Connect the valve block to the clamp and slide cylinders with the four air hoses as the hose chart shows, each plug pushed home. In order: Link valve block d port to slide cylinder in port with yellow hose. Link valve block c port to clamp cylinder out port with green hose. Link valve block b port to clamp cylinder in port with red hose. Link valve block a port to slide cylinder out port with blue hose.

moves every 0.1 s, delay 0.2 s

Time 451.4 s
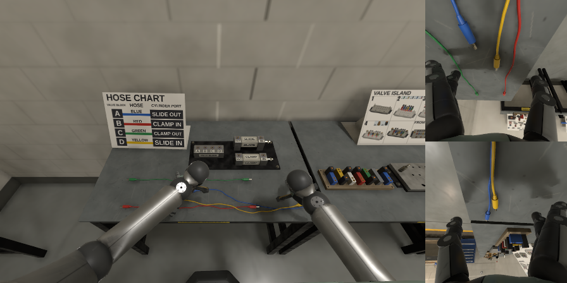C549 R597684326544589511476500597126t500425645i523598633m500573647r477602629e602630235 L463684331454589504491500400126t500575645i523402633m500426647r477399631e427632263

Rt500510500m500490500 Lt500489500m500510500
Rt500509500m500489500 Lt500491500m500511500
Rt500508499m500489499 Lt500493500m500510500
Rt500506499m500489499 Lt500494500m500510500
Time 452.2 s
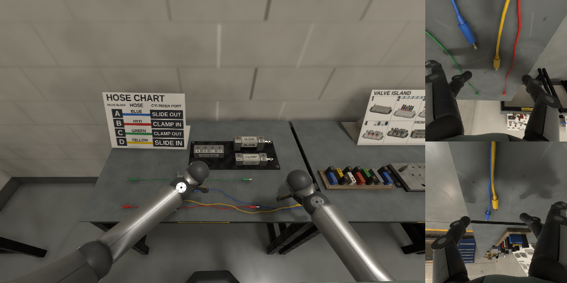C549 R597684326544589511476500597090t500442645i523598633m500550646r477602629e602630235 L463684331454589504491500400091t500557645i523402633m500449647r477399631e427632263

Rt500509499m500489486 Lt500492499m500510487
Rt500509496m500490491 Lt500491496m500510488
Rt500509493m500490495 Lt500491494m500510493
Rt500509490m500490499 Lt500491491m500510497
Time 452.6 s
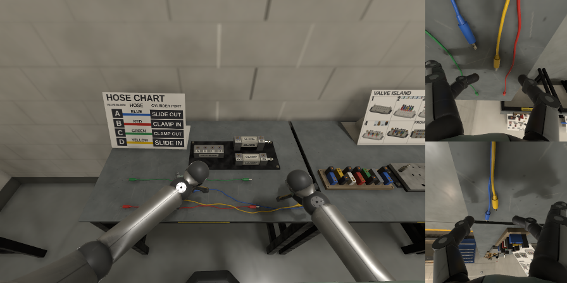C549 R597684326544589511476500597068t500449645i523598633m500536638r477602629e602630235 L463684331454589504491500400071t500551645i523402633m500462640r477399631e427632263

Rt500509487m500494499 Lt500491488m500509499
Rt500510490m500495500 Lt500490489m500506499
Rt500509494 Lt500491492m500504499
Rt500508498 Lt500492497
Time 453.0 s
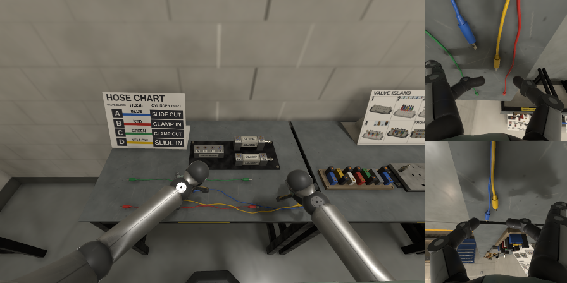C549 R597684326544589511476500597043t500463635i523598633m500523631r477602629e602630235 L463684331454589504491500400045t500538637i523402633m500475631r477399631e427632263

Rt500507500 Lt500494499
Rt500506500 Lt500494500m500501500
Rt500504499m500497498 Lt500497500
Rt500499500m500499500 Lt500494498i500497497m500508496r500500499
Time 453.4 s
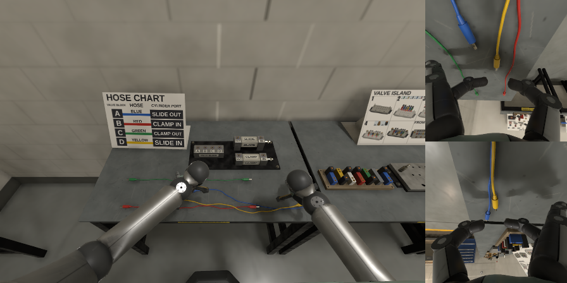C549 R597684326544589511476500597031t500472629i523598633m500521631r477602629e602630235 L463684331454589504491500400031t500528628i523402633m500479630r477399631e427632263

Rt500502500 Lt500499500i500495496m500500501r500498498
Rt500503499i500504496m500495498r500499500 Lm500501500r500498498
Rt500501500i500505496m500501500r500500499 Lt500499501i500496496m500496502r500496496
Rt500502500i500504496 Li500497497m500498501
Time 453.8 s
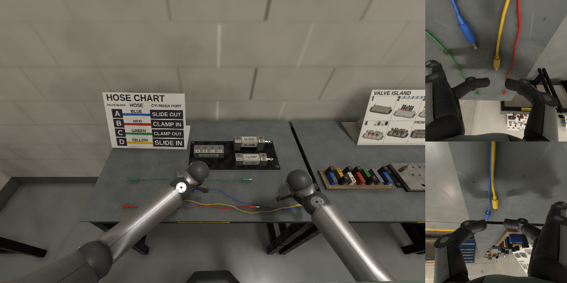C549 R597684326544589511476500597026t500475629i523598633m500519630r477602629e602630235 L463684331454589504491500400023t500524628i523403634m500482629r477400632e427632263

Rr500504496 Li500497497
Ri500504496r500504496 Li500497498r500498498
Ri500502498
Li500497497
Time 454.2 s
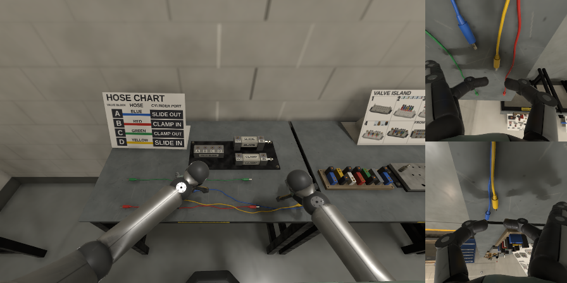C549 R597684326544589511476500597025t500477629i523599633m500520630r477599633e602630235 L463684331454589504491500400025t500523629i523401632m500480631r477400632e427632263

hold
Ri500505496 Li500499499r500498498
Rr500504496
hold
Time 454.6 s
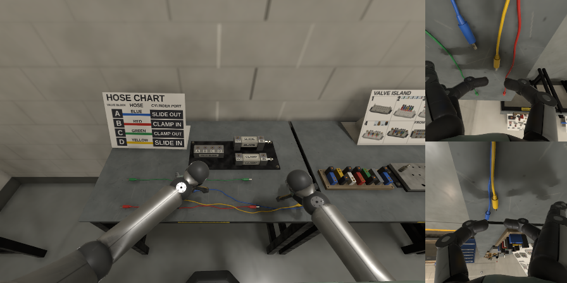C549 R597684326544589511476500597025t500478629i523597634m500520630r477599633e602630235 L463684331454589504491500400025t500522629i523398629m500480631r477401633e427632263

L500501498501500499500r500497498
Ri500502498r500504496 L500504498502500498500
L499507499502499498500r500496496
L498510499503499498500r500496496
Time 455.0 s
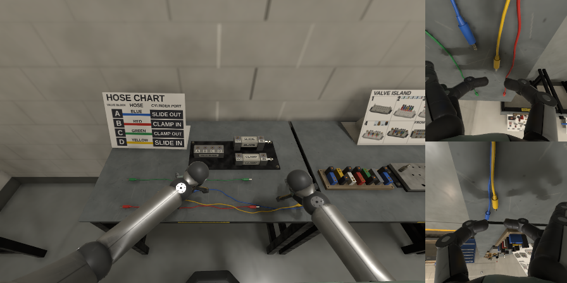C549 R597684326544589511476500597025t500478629i523601630m500520630r477598633e602630235 L463685331455589505491501400025t500522629i523397629m500480631r477402633e427633262

Ri500502498r500504496 L499511499504500497500r500497497
L499510499504500497500
Ri500503497 L498510500503499497500
L498511500503499497500
